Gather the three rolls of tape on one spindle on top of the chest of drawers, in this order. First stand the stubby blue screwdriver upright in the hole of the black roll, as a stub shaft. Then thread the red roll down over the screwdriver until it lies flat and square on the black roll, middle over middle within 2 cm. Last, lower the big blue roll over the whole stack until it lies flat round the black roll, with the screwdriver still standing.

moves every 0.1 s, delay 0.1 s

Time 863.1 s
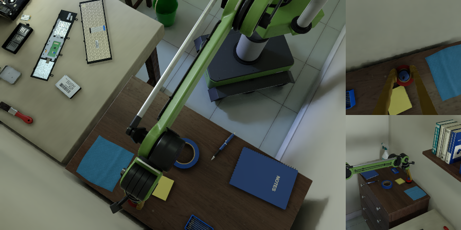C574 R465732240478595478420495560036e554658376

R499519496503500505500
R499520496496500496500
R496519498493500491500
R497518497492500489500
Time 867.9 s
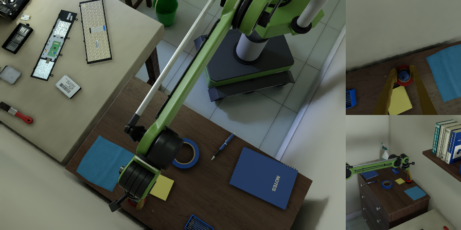C574 R465733240482595476420500560036e554657376

R499512497500500500503
R500506498500500500506
R501499500
R502492503500501500504
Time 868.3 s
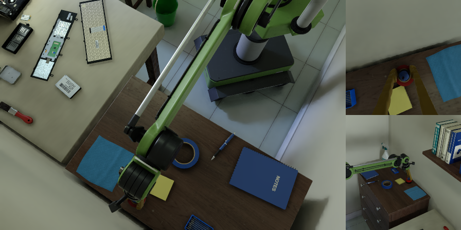C574 R465732240482595476420500560037e554657377

R507484510
R512480516499500501485
R519486517
R523495513500500500475
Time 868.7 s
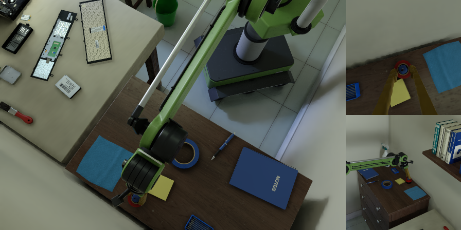C574 R468727245481595475420500560031e557646381

R526502499
R525508484501500500478
R522515479
R517518483
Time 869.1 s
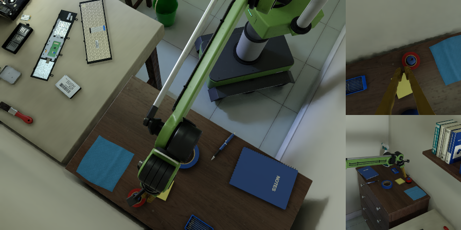C574 R478729243481595475420499560000e562639382

R509520491
R503522496
R501519500
R502515503
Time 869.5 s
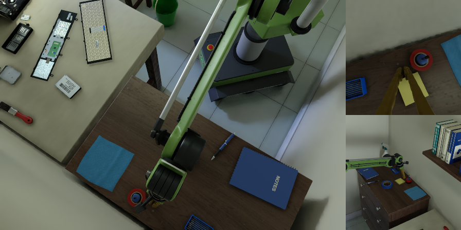C574 R481738239481595476420499560000e563645378

R505509506
R506502509
R508499511
R508498511
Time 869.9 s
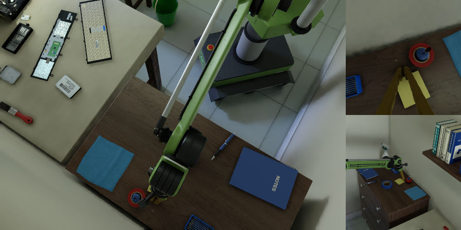C574 R483741242481595475420499560000e563643379

R508498511
R507499510
R505500507
hold
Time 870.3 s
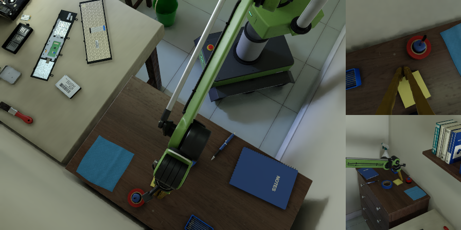C574 R486741247481595475420500560000e565637382

hold
hold
R501489499500501499514
R501478500500503497516
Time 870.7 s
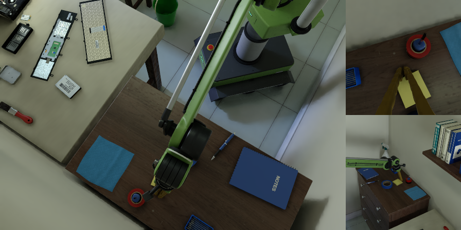C574 R486741247481595476420500560000e565636382

R504469509500505495500
R507469518500508493522
R512478531500510491500
R516491541500512489513
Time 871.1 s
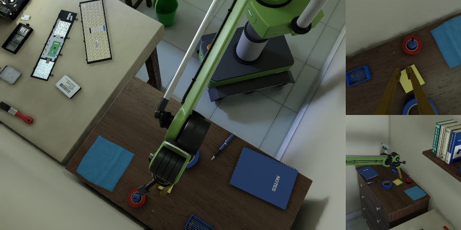C574 R488729252487597477427506568019e566631386

R518496547499513488500
R518497548500512488506
R518498547500512488500
R518499547501512488500
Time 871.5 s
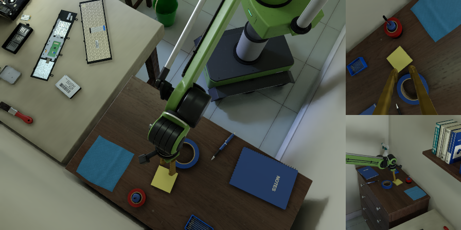C574 R495728271499597477442518579033e568617398

R518502546501510490500
R516505542501508492500
R512505533501506494500
R509504522501504495505
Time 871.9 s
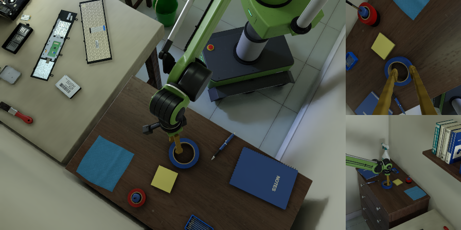C574 R501729290509597476457525587033e571607410

R505503511
hold
hold
R501499500500500500497
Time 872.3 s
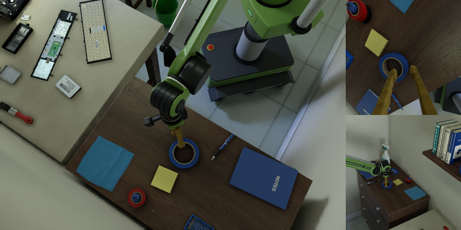C574 R503730294511597477459526588038e571605413

hold
hold
hold
R502510498
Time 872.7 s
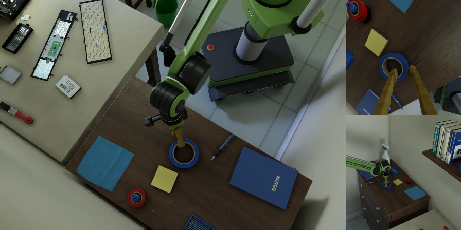C574 R503730294511597477460526588035e571605413

R502520497
R502522497
R501516499500500500503
R501509500500500500503
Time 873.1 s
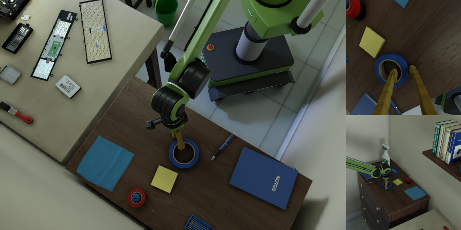C574 R503738293511597476460526588035e570607410

R501503500500500500503
R501499501500500500503
R501499500500500500473
hold
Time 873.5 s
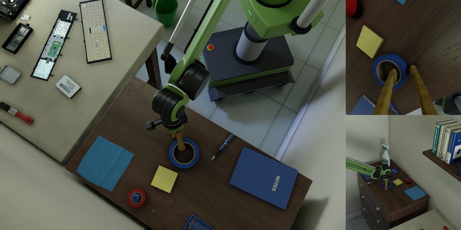C574 R503740293511597476460526588038e569608409

hold
hold
hold
hold
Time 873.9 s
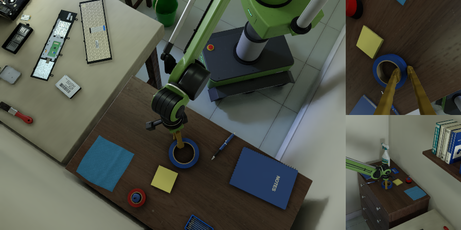C574 R503739293512596476460526588017e569608409

hold
hold
R501499500500500500493
R501499500500500500504
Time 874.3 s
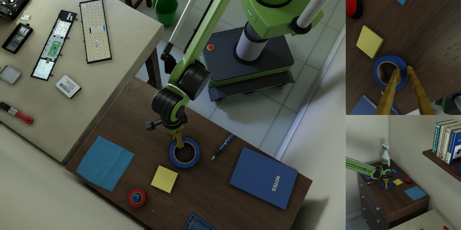C574 R503739293512597476460526588016e569608409

hold
hold
hold
hold
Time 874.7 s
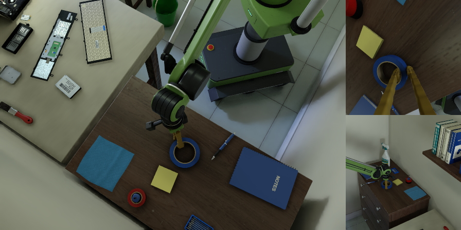C574 R503739293512597477460526588016e569608409

hold
hold
hold
R500488499500503500500
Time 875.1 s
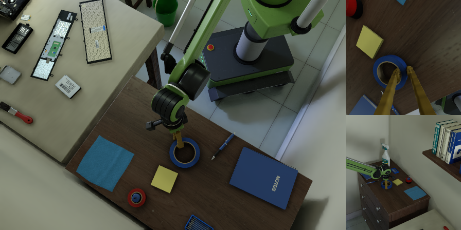C574 R503739293512597477460526588016e569608409

R498476497500507500500
R497462495500510501500
R495455493500513501500
R492453490500515500500
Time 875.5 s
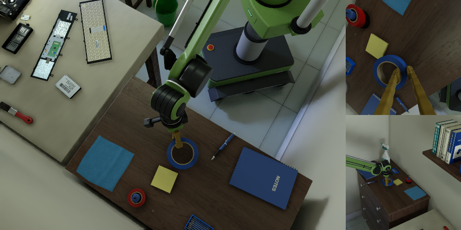C574 R502728291509597476470525592016e571606412

R489457485499517500500
R486467480499518500500
R483477476499518501500
R479488472500517501500
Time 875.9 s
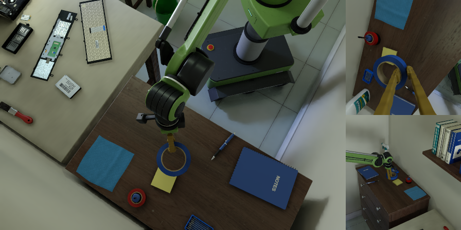C574 R496712285503597475494525597016e573604413

R478495470500517501500
R477499469499518501500
R476501468499518501500
R475501468499518501500
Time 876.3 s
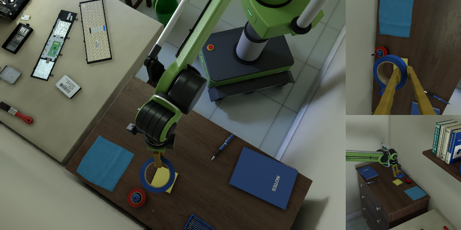C574 R486710271496597476519524595016e569612405

R475502468499518501500
R476502469499518501500
R477506470499517501500
R484518479499512501500
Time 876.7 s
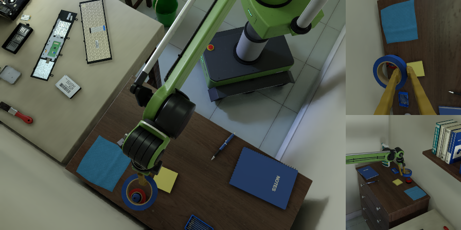C574 R475711258490597478544524587016e562626393

R491529489499507501500
R498528496
R500522499
R501511500
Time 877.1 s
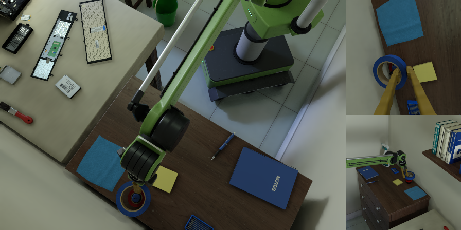C574 R472722253487597478551525582016e559636386

R501503500
hold
hold
R503506500
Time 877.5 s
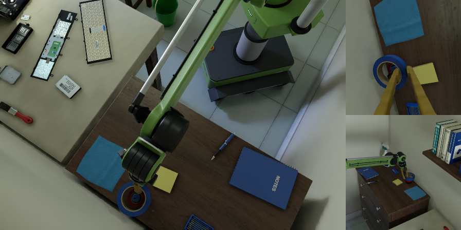C574 R471725253487597479551525582016e558637386

R504514501501500500500
R503516500504500498500
R501512500508500495500
R500509499510500494500
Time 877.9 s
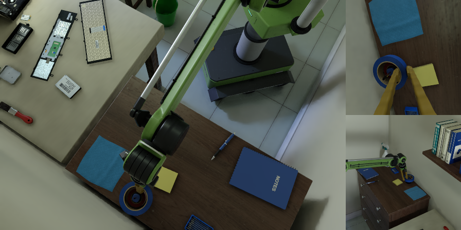C574 R472730253489598482552521583016e558640384

R501505500509500494500
R501502499508500495500
R501502500506500497500
R503503503504500498500
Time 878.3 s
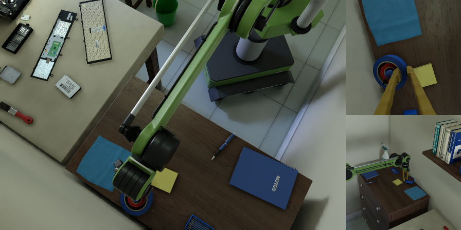C574 R472733252497600496553505585016e552660376

R504500504
hold
hold
hold
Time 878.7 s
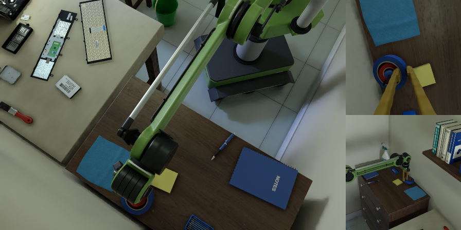C574 R472733253499600498553502585016e552665374

R502501502500500500515
R502501502500500500507
hold
hold
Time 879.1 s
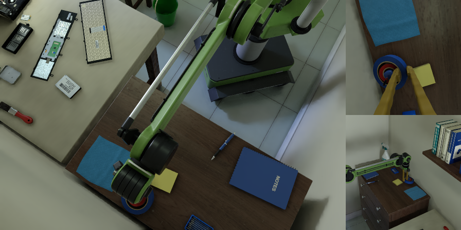C574 R472733253499600498553502585018e552665374

hold
hold
R501498500
R501491501499500501500
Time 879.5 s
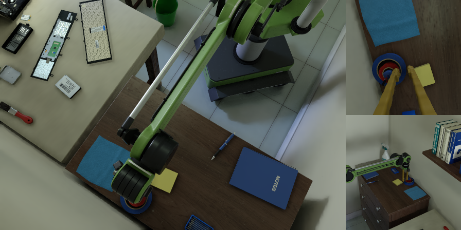C574 R472733253499600498553502585023e552665374

R503486504498500502500
R506480507497500502513
R506479508497500502500
R508475512497500502500
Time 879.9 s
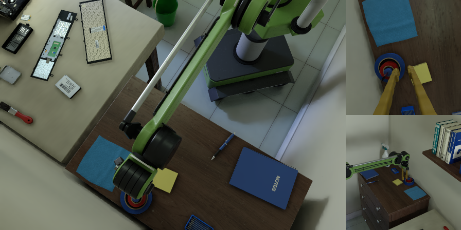C574 R473727254497600495553506585025e554656377

R510472514497500502523
R511471515496500502500
R513467519496500502500
R513466520496500502507
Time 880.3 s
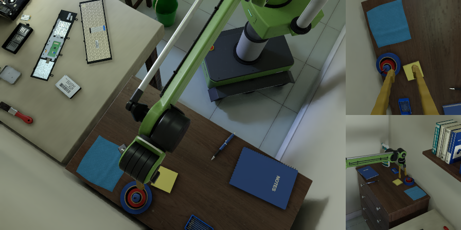C574 R477716261494599490552512584051e559636386

R511472516497500502500
R508481512
R505490506
hold
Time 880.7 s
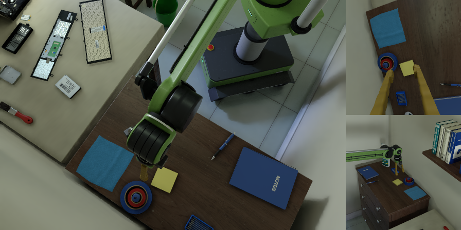C574 R481705267491599486552516584057e565621395

hold
hold
hold
hold
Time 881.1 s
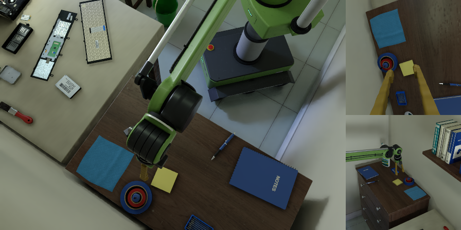C574 R481705267492599486552516584057e565621396

hold
hold
hold
hold
